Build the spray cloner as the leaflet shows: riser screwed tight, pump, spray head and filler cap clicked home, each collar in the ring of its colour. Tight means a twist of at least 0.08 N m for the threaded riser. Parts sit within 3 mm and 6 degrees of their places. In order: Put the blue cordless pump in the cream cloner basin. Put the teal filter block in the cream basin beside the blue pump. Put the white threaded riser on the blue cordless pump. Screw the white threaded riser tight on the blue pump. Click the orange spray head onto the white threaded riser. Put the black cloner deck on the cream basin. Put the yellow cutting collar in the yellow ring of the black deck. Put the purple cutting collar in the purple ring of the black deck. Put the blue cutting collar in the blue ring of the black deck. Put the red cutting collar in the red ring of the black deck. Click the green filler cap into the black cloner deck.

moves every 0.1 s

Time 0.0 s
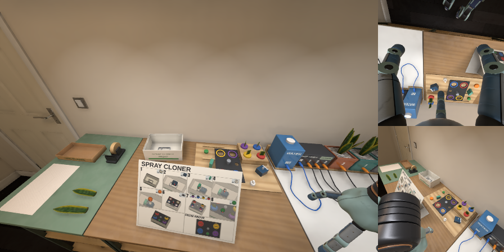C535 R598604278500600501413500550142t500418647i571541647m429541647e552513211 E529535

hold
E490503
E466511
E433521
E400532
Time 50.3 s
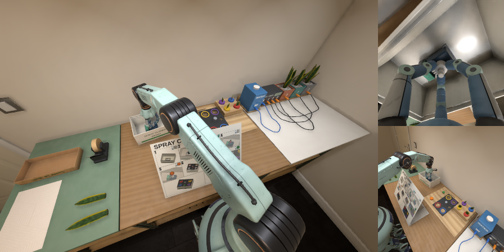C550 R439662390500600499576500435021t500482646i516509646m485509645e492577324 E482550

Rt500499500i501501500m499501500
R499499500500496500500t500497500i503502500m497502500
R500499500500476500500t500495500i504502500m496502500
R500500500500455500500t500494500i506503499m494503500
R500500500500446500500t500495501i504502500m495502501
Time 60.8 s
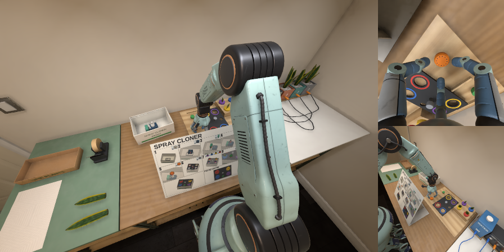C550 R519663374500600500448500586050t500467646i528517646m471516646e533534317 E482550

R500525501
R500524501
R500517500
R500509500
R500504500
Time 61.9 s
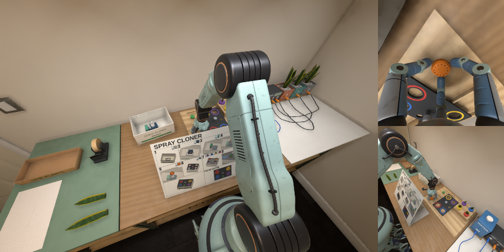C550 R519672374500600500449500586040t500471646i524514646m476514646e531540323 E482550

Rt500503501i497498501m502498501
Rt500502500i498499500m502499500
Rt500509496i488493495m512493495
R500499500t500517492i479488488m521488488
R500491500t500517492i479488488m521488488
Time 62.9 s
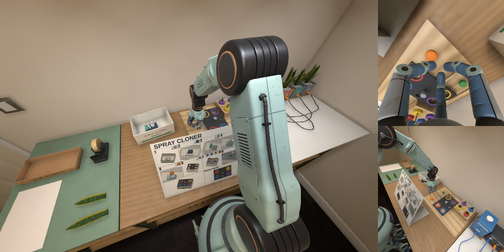C550 R509650376500600501447499585021t500479645i515509644m485509644e530531313 E482550

R510511498500501500500
hold
hold
R500499500
hold
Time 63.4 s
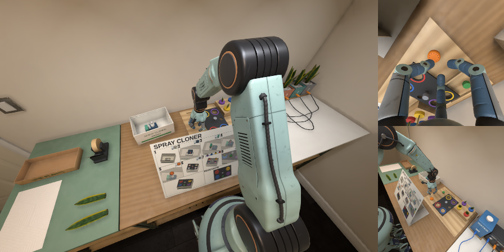C550 R514654375500600502448499585030t500477647i520511646m480512647e532531314 E482550

R502501500500499500500t500492500i508505501m492504500
R511499499500497500500t500486500i512507501m488507500
R515501497499495500500i511506500
R511512497499494500500
R505519499499494499500
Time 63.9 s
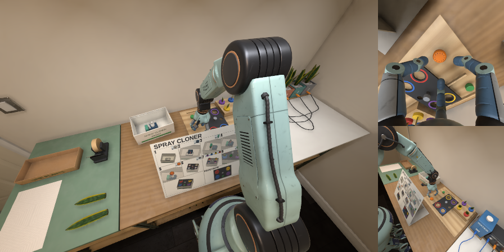C550 R519657374500600500441500581057t500463647i532518647m469518647e533532315 E482550

R502513500
R500504500500499500500
hold
hold
hold
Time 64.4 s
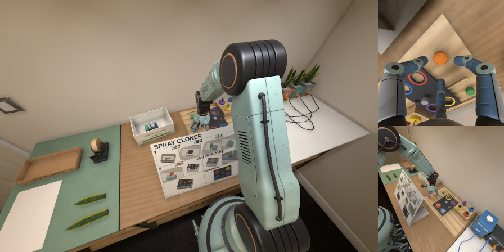C550 R519660374501600500440500580058t500463647i532518646m468519647e533533316 E482550

R501506501t500502500i498499500m502499500
R502513501t500503499i496498499m504498499
R502521501t500510498i488494497m512493497
R502525501t500503499i497498499m504498499
R501523500t500508499i491495498m509495498
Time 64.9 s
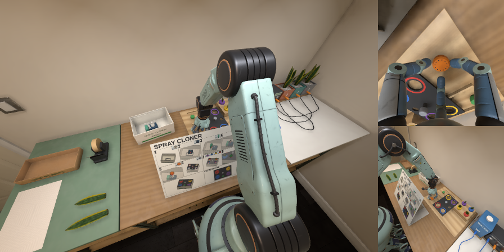C550 R520669374501600500440500580042t500469645i525514645m476514645e532538321 E482550

R500516500t500496501i505503502m495503502
R500508500i505503502m494503502
hold
hold
Ri502501500m497501500
Rt500505500i497498500m503498500
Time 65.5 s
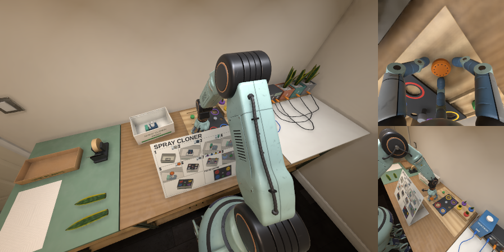C550 R520672374501600500440500580050t500466646i528516646m471516646e532540323 E482550

R500501500t500510500i495497500
R500501501t500502500i499500500m501500500
Rt500504499i492495498m508495498
R500500500t500510496i484491494m517490494
Rt500518493i476486489m524486489
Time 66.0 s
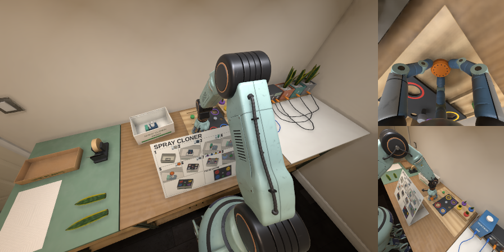C550 R520672374501600500440500580034t500474646i522512645m478512645e532541323 E482550

Rt500517493i478488489m522488489
Ri479488489
R500498500
R499489500
R498478500500498500500t500517492
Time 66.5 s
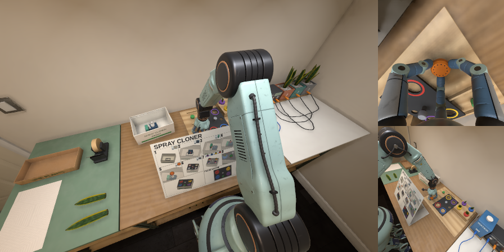C550 R520669374501600500439500579033t500474646i521512645m479512645e532539322 E482550

R493463500500495500500
R486452501500492500500
R472453505500490500500
R458462508500488500500
R447475510500486500500
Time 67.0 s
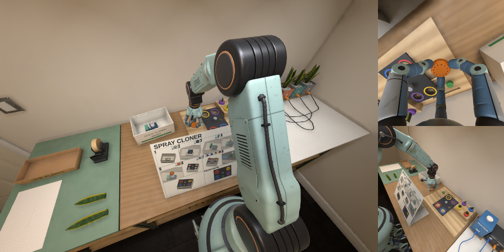C550 R505647377501600501426500567033t500474645i521512645m479512645e529530312 E482550

R442487510500485500500
R438494511499484500500
R437497512500483500500
R438499512500484501500
R437499512500484501500
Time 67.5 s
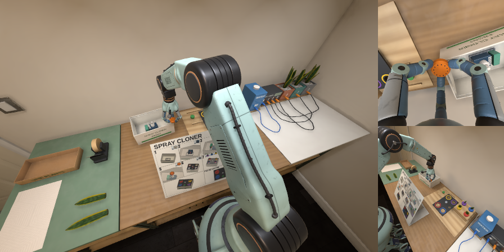C550 R472644383501600500409501542033t500474645i521512645m479512645e513541316 E482550

R438501512500485501500
R439504511500487501500
R440509510501489501500
R446513510501491501500t500516493i480487488m520488489
R465518507500494501500
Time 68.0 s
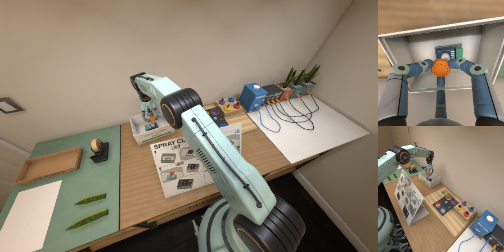C550 R441648388501600500402501521033t500474645i521512645m479512645e495566322 E482550

R485520503
R497513501501499501500
hold
hold
R500500501
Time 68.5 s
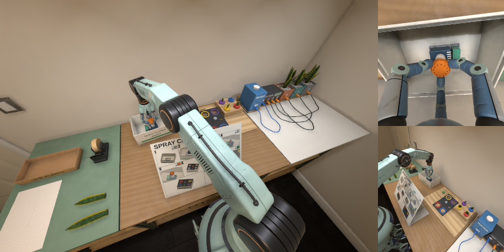C550 R439652389500600501402500520033t500474645i521512645m479512645e493573323 E482550

hold
hold
hold
R500502500
R500505500
R500506500
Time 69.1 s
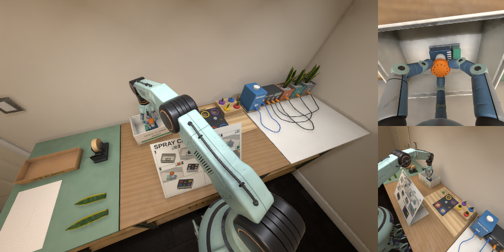C550 R439653389500600501402500520033t500474645i521512645m479512645e493573323 E482550

R500505500
R500504500
R500504500
R500505500
R500505500
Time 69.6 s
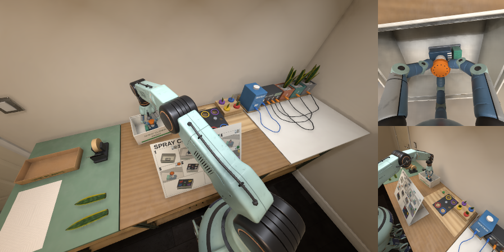C550 R439655389500600501402500520033t500474645i521512645m479511645e492574323 E482550

R500506500
R500507500
R500506500t500517493i481488490m519489490
R500507499
R500507499
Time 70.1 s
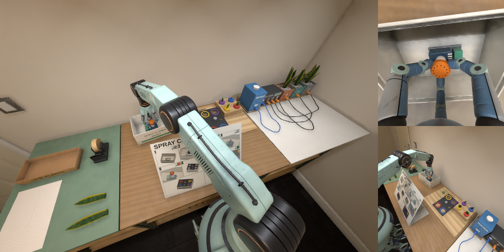C550 R439657389500600501402499520032t500474645i520511644m479511644e492575323 E482550

R500507499
R500506499
hold
Ri482487491
hold
